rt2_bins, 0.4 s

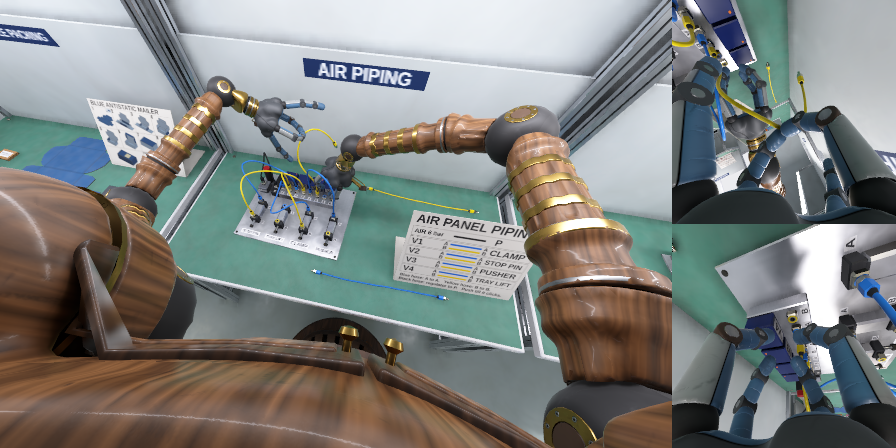R 704 206 110, 15 33 -93, -47 85 23, 42, tips 0 -32 179, 31 0 178, -2 30 177, -31 0 179. L 758 314 309, 28 -75 -60, 88 45 -16, 0, tips 0 7 164, 116 0 177, 0 -10 164, -116 0 177. Base. Camera 103 22 872, 49 13 -86, 25 -97 0

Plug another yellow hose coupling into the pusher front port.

0 159 71 139 120 124 148 180 128 127 128 129 128 128 128 129 128 127 128 128 125 122 132 128 118 108 255 128 128 128 128 128 128 128 128 128 128 128 128 128 128 128
